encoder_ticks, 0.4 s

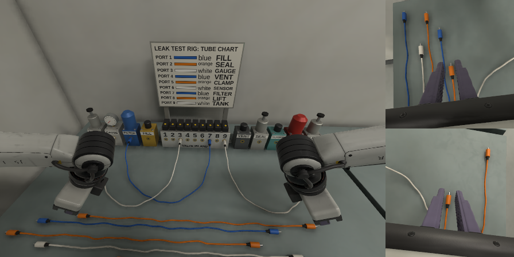R joints 111 43 -128 124 -96 95 -11, 354 -330 79, -2 -55 -84, -100 4 0, 23. L joints 98 46 -113 121 -105 104 -18, 382 323 76, 3 55 -84, 100 -5 0, 22. Torso joints 385. Base. Head 0 38. Camera 156 0 517, 79 0 -62, 0 -100 0
3316,2539,588,3463,953,3127,1927,23,3161,2572,767,3422,857,3233,1838,22,385,0,0,2048,2047,2481

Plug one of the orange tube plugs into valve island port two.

3253,2530,572,3444,900,3097,1954,23,3115,2556,744,3395,816,3199,1853,22,388,0,0,2048,2048,2481
